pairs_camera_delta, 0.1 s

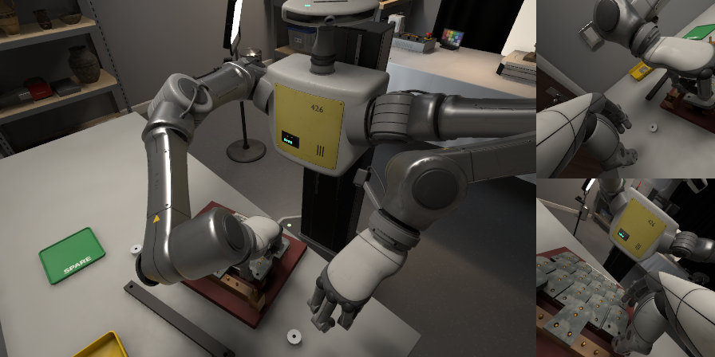R -19 161 609, 6 73 68, 53 -61 60, 61, tips 12 12 134, 26 89 136, 7 90 136, -11 43 72. L 109 199 477, 3 77 64, 79 -41 45, 35, tips 14 -25 134, 25 -76 135, 7 -77 135, -11 -43 71. Base. Camera 589, -4 -77 -64

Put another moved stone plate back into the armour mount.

R: position x=+0 y=+1 z=+1 grip=+1 thumb thumb_x=+0 thumb_y=+0 thumb_z=+0 index index_x=+0 index_y=+0 index_z=+0 middle middle_x=+0 middle_y=+0 middle_z=+0 ring ring_x=+0 ring_y=+0 ring_z=+0 | L: position x=+0 y=+0 z=+0 grip=+1 thumb thumb_x=+0 thumb_y=+0 thumb_z=-1 index index_x=+0 index_y=+0 index_z=+0 middle middle_x=+0 middle_y=+0 middle_z=-1 ring ring_x=+0 ring_y=+0 ring_z=+0 | base forward=+0 left=+0 turn_left=+0.0
